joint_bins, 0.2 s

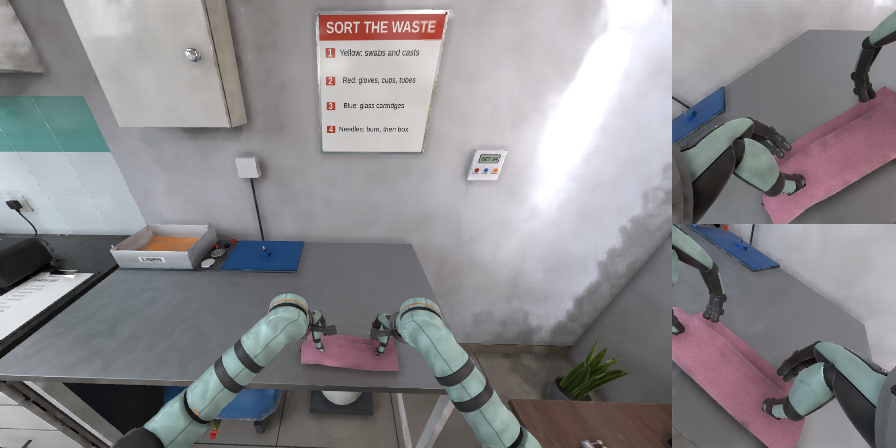R joints 26 17 -23 108 55 -108 77, 461 -93 44, -15 26 -95, 99 1 -15, 34, tips 13 16 104, 18 62 105, 4 63 105. L joints 33 18 -33 104 54 -105 87, 468 48 43, -14 -26 -96, -99 -1 15, 34, tips 13 -17 105, 18 -63 106, 3 -63 105. Torso joints 333. Base. Head 1 27. Camera 109 2 599, 87 2 -50, 2 -100 0

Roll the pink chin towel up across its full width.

118 130 125 145 119 131 129 119 128 126 128 128 130 128 128 130 128 120 130 124 144 117 128 132 117 128 130 128 128 126 128 128 126 128 128 128 128 128 128 128
